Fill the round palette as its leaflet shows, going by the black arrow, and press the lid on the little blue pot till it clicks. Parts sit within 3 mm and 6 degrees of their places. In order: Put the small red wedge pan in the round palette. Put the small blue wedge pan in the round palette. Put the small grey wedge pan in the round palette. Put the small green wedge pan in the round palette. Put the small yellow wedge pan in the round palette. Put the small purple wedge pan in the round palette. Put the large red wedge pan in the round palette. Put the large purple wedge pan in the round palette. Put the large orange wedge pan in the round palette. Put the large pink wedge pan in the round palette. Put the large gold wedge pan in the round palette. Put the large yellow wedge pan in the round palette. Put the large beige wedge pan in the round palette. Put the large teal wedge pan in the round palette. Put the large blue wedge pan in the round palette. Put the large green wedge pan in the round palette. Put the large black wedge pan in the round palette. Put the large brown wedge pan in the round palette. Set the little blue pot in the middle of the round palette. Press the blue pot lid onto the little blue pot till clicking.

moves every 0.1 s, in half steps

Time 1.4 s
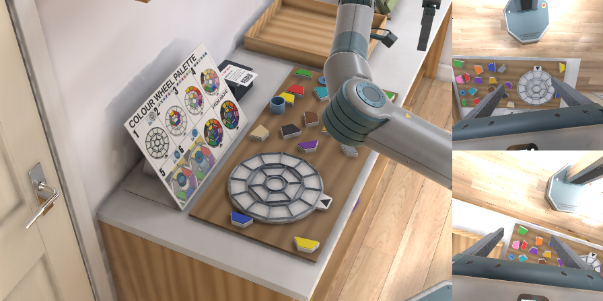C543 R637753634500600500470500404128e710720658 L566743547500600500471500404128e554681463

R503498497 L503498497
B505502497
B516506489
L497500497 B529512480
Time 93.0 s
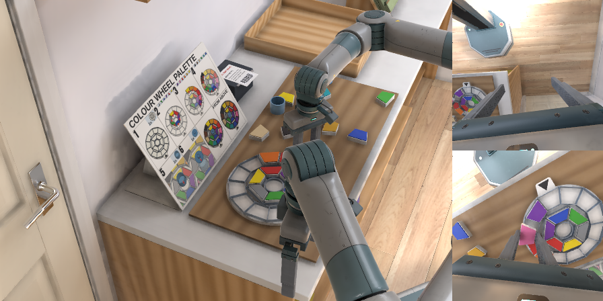C543 R548807565501600500411501454041e600744630 L528743425500600500462500407128e561711356

R494522482
R498518493
hold
hold
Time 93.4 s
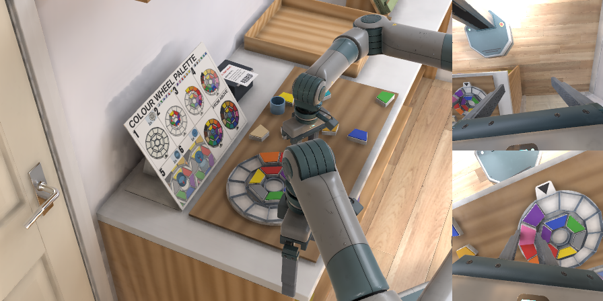C543 R546810562500600500416500445041e598746629 L528743425500600500462500407128e561711356

hold
hold
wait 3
R505498504
hold
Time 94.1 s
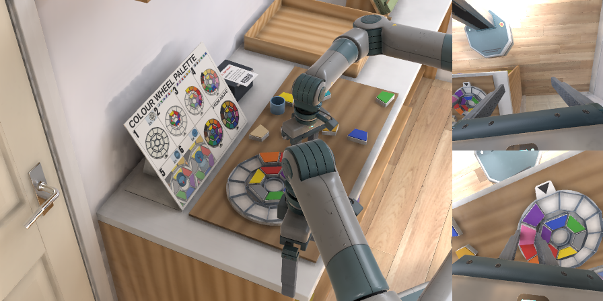C543 R546811562500600500416500445041e598746629 L528743425500600500462500407128e561711356

hold
hold
hold
R503506500
R504514501
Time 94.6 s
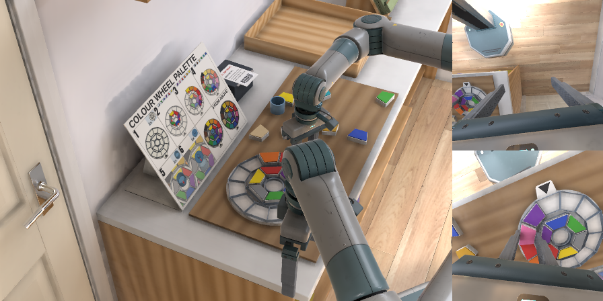C543 R546811562500600500416500445041e599747629 L528743425500600500462500407128e561711356

R504522501
R504524501
R502518501
hold
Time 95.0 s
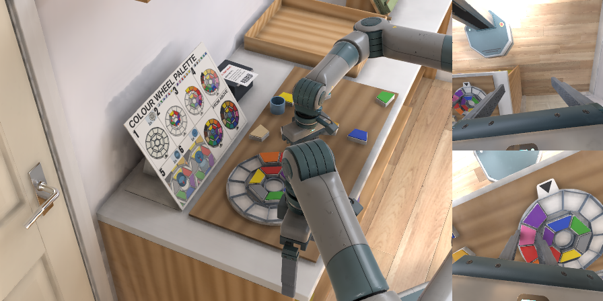C543 R546815562500600500416500445041e599749629 L528743425500600500462500407128e561711356

R503504500
hold
hold
R503502500500500500515
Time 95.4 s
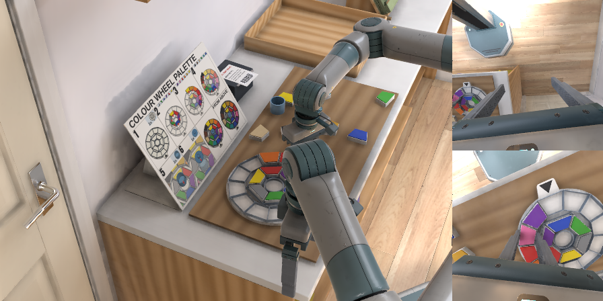C543 R546815562500600500416500445041e599749629 L528743425500600500462500407128e561711356

R503500500500500500507
R502500501
hold
R502490501
